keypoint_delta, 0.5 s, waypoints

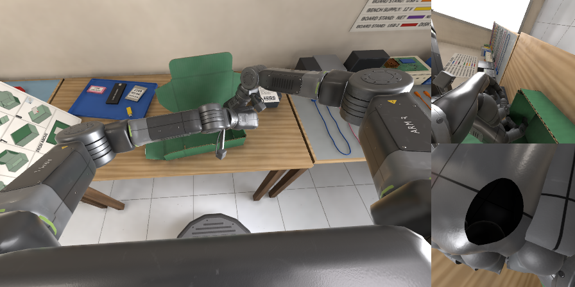R 88 581 447, 29 95 6, -93 30 -20, 10, tips 16 30 123, 15 65 124, 7 45 62, -10 43 56, -22 42 51. L 110 521 401, 9 81 58, -99 11 -1, 0, tips 18 -38 107, 19 -51 108, 6 -43 74, -10 -40 66, -22 -39 60. Base. Head -3 58. Camera 1405, 0 85 52, 100 0 0

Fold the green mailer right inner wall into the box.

R502506500493502497512497501t504528489i506471487m500500500r500500500l500499501 L500524500t502484490i503513490m500500497r500500497l501500497 B500500500
